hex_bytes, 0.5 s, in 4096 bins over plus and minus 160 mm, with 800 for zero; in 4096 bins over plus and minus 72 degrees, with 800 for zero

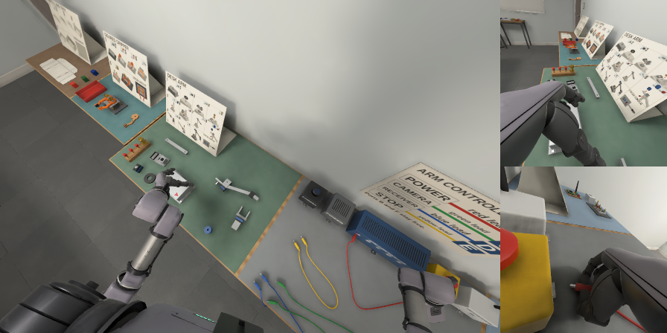R 700 858 -218, 21 97 8, 25 3 -97, 0, tips 15 36 106, 22 55 108, 5 44 72, -11 40 64, -27 38 57. L -292 662 247, 43 79 43, 82 -15 -55, 96, tips 15 12 123, 26 -105 124, 5 -106 125, -16 -106 122, -40 -102 103. Base. Head 17 66. Camera 1655, 0 91 41, 100 0 0

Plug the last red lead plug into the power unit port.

84B7F66FB800800800FFF8078098117F77F680F8008017C77FF8017C87FF8077DF800800800800800800000800800800800800800800800800800800800800800800800800800800800
